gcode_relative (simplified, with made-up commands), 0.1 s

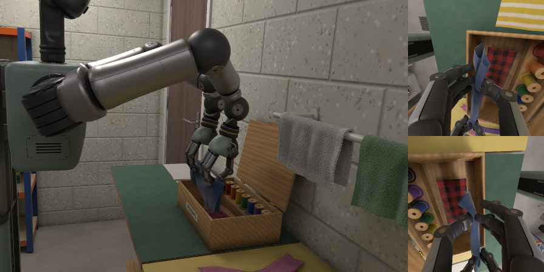R 516 -78 177, -22 6 -97, -98 -2 22, 0, tips 0 -11 145, 23 16 147, 0 4 139, -23 17 147. L 515 76 171, -23 -7 -97, 97 0 -23, 1, tips 0 10 145, 23 -14 146, 0 -8 146, -23 -14 146. Base. Camera 123 -1052 527, 33 92 -20, 94 -33 6

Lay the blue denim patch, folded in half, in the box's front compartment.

T1 G91 G1 X0.4 Y-2.6 Z-6.7 A0.2 B1.0 C-0.1 S0.0
T2 G91 G1 X0.7 Y-2.1 Z-7.8 A-0.1 B0.7 C-0.2 S0.0
